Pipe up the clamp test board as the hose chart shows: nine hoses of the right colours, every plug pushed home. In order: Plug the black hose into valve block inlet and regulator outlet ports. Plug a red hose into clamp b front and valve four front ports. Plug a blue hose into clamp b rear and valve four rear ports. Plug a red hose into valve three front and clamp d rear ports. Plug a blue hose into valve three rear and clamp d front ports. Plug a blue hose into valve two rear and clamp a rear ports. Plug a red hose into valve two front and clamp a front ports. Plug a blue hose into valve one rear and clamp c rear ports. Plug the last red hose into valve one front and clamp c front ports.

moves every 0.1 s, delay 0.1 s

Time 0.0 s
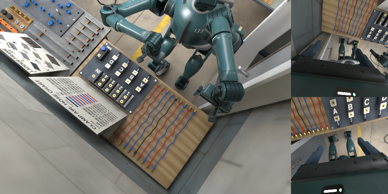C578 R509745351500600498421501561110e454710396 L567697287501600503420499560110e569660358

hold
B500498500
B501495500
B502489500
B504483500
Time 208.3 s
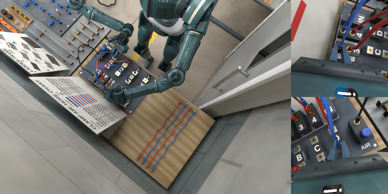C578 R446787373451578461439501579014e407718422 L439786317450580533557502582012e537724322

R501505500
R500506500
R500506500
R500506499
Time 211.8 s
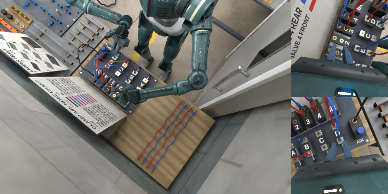C578 R451774378463586466432500574020e404711425 L465768308458588521546501589021e559710314

R499478499506493494500 L537481490497490489500e524479498
R498476497505492495500e493480511 L531488490498490488500
R498480496504491496500 L526499491500489487500e507494500
R497479494502491498500 L522500491501489488500
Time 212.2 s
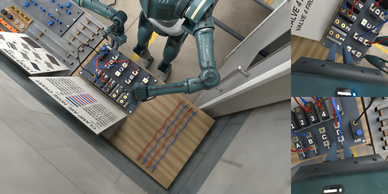C578 R451765377474591469424500566020e401703430 L480762305471595512532498595021e570702313

R497481495501490499500 L520502492501489488500
R496483496501489500500 L520504493501489487500
R495482495501489500500 L520502493500489487500
R495483496501490500500 L521502493500489487500
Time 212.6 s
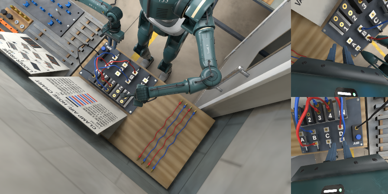C578 R449756375480592468415500553020e399696434 L490762302486599510515492599021e570699313

R496483496500490499500 L521502493501489488500
R496483495500489499500 L520502493501488488500
R496483495500489500500 L520501494500489488500
R496482495501490500500 L520500495500489487500e496493500
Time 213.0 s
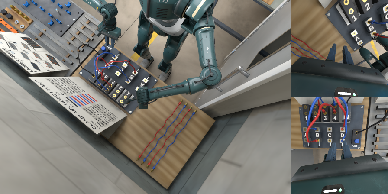C578 R448749373486593466408501539020e398693439 L499763299502599510496490599021e570697313

R497481494501490500500 L521500495501489487500
R497482494500489500500 L521501494501489488500
R497484494500489500500 L521503494501489488500
R497484493499490500503 L521502494500488487500
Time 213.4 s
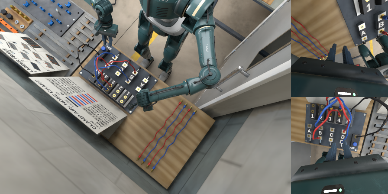C578 R447741370492593464403500524020e397689441 L508763297518597514478490597021e568695313

R498487492498490499500 L521503494500489487500
R497490492497490499505 L521503494500489488500
R497492491496490500500 L522502494501489488500
R498493489495490500503 L523502495501489488500
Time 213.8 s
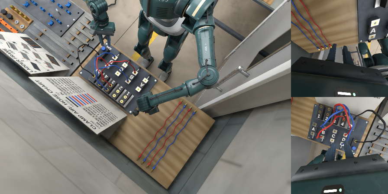C578 R446735366499592460400502507026e397688445 L519764295535592520459496591021e567696313

R499494489494491500500 L527506497503489488500
R499495489494491499503 L531511499504489488500e503504500
R499494489495491499500 L536516501506489489500
R499494490495491500503 L540520502507489490500
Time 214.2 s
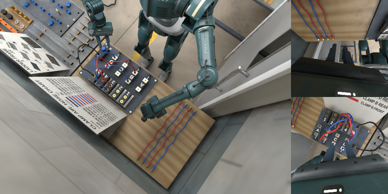C578 R445733362505588453400503495032e396689446 L530766295545584530446499584021e568697313

R499495490495491500500 L542521501508488490500
R499494489494490499503 L543520501508488490500
R499494489494491499500 L542520501508489491500
R498494490494491499503 L542522501508490491500
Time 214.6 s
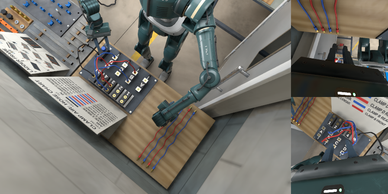C578 R445731357513584448402503481038e396691448 L548775296549573548432498573021e572703314

R499494490495491500500 L539525503507490491500
R498495491495491500500 L536529506506491492504
R499495492495491499500 L527531506504494495500
R499495493496493499503 L516530505502497497497e494517501
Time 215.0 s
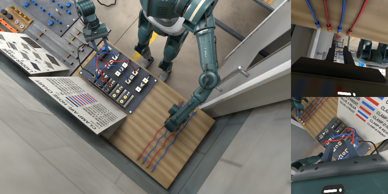C578 R445728353521580444405501467041e395692448 L564786299549561562422499562025e575711315

R499497495497495500500 L506523503
R499498496498497500500 L502514501500500500500
L501507501
hold
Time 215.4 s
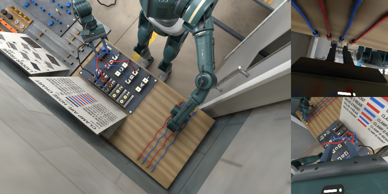C578 R445727351525578442408501461044e395695449 L567795300549559564421500561022e573717316

hold
L500500500
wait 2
L500501500
L500502499
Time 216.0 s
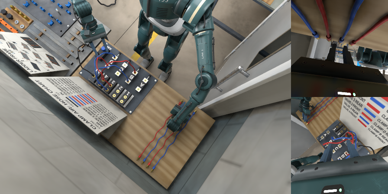C578 R445727351525578442408501461044e395695449 L567795300549560564421500561022e573718316

L499504499
L499505499
L499506499
L500506500
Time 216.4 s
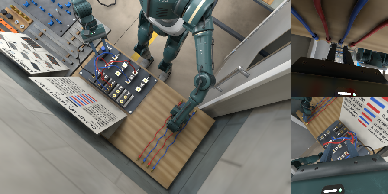C578 R445727351525578442408501461044e395695449 L567797300549560564421500561022e571719316

L500507500
L499506500
L499503500
L500501500
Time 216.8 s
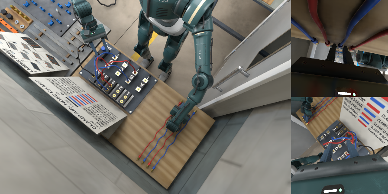C578 R445727351525578442408501461044e395695449 L567799300549560564421499561022e569721317

hold
hold
L500500500500500500478
hold
hold
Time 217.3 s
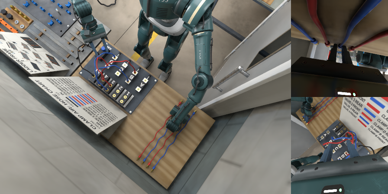C578 R445727351525578442408501461044e395695449 L567800300549560564421500561015e569721317

hold
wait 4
L500498499
L500496498
L499491498
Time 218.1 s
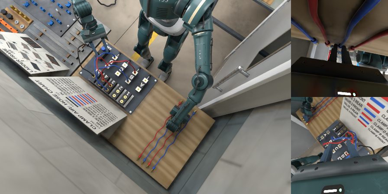C578 R445727351525578442408501461044e395695449 L567799299549560564421500561014e569721317

L498487497499500500500
L496483495499500501500
L495481494498500501500
L493477492497500502500
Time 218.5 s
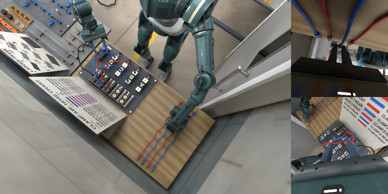C578 R445727351525578442408501461044e395695449 L566793298548561563421500561014e571718316

L492474490497500503500
L491470487496500504500e506479497
L489468485495500504500
L487466483493500505500
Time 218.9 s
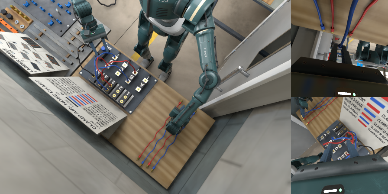C578 R445727351525578442408501461044e395695449 L562782293546567559421500561014e574710315

L485464481492500506500
L483463480492500506500
L483463479492500507500
L482464479491500507500e499479500
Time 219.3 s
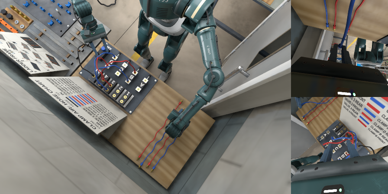C578 R445727351525578442408501461044e395695449 L556766285539577551421500561014e576702314

L482463480490500507500
L482462481491500508500
L485463482491500507500
L487463481491500507500
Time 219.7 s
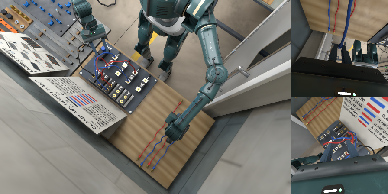C578 R445727351525578442408501461044e395694449 L549751276530587539421500561014e576693314

L488466481492500506500
L490468484493500506500
L490470487494500505500e493484503
L491471488494500504500
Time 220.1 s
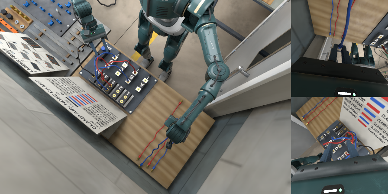C578 R445727351525578442408501461044e395694449 L544736268522593529421500561014e574687314

L491473489495500504500
L491477490496500504500
L493482492496500503500
L494484494497500502500
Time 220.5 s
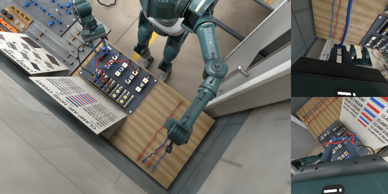C578 R445727351525578442408501461044e395695449 L540726264517596522421500561014e570682315

L496486496497500502500
L496487497
L497488497498500501500
L497489498498500501500
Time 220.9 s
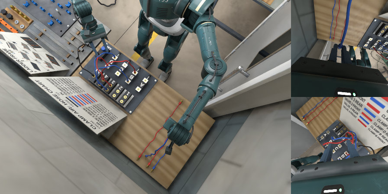C578 R445727351525578442408501461044e395695449 L538719262515597518421501561014e567679316

L497489498498500501500
L497488498498500502500
L497487497498501502500
L496487498498501502500
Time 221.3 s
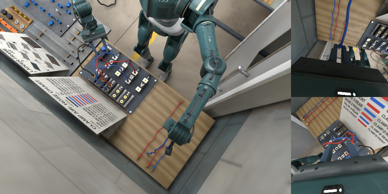C578 R445727351525578442408501461044e395695449 L537715261513598515421501561014e566677316

L494486501498501502500
L494484503497501502500
L495484503497502502500
L497490502
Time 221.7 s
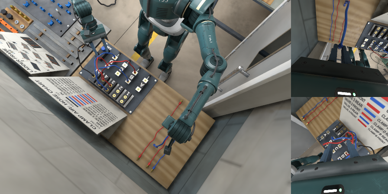C578 R445727351525578442408501461044e395695449 L535709261510599511422501562014e566675317

hold
hold
hold
hold
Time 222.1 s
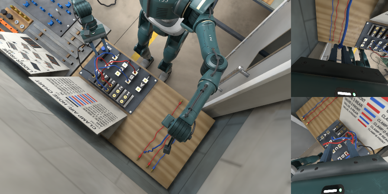C578 R445727351525578442408501461044e395695449 L534707262510599511422501563014e566674317

L496491503498501502500
L491482505497503504500
L489477509496504504500e506487505
L489476513496504504500
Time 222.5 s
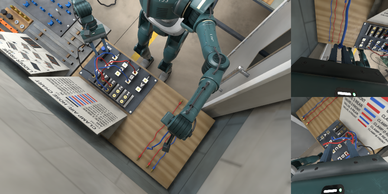C578 R445727351525578442408501461044e395695449 L532702263507599508424500565014e567672318

L489475514496504505500
L489474515496504505500
L487474517495505505500
L486475518495506506500
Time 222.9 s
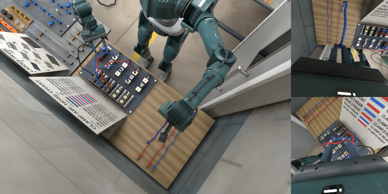C578 R445727351525578442408501461044e395695449 L527692269501600500428500570014e571667320

L485475519495506506500
L484475520496506506500
L484477521496506506500e504489506
L484479521496506506500
